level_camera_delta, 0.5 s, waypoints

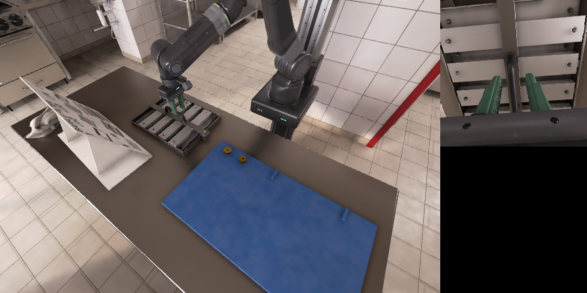R -182 528 631, 1 100 1, -57 1 -82, 32. Base. Camera 1510, -2 78 63, 100 2 0

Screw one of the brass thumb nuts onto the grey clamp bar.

R653501380499500500512 B500500500
